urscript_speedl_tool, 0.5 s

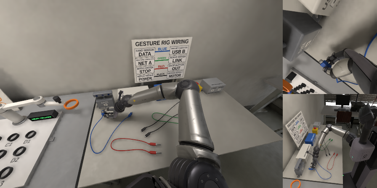R -239 498 350, -99 10 -3, 10 99 -5, 7, tips 13 31 103, 20 50 105, 5 51 104, -9 36 47. Base. Camera 558, 0 69 72, 100 0 0

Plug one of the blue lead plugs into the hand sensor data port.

speedl(in_tool([0.079, 0.028, 0.012, 0.00, -0.02, 0.00]), a=5)
rq_move(255)
set_thumb([0.000, 0.000, 0.000])
set_index([0.000, 0.000, 0.000])
set_middle([0.000, 0.000, 0.000])
set_ring([0.000, 0.000, 0.000])
set_base([0.000, 0.000, 0.000])
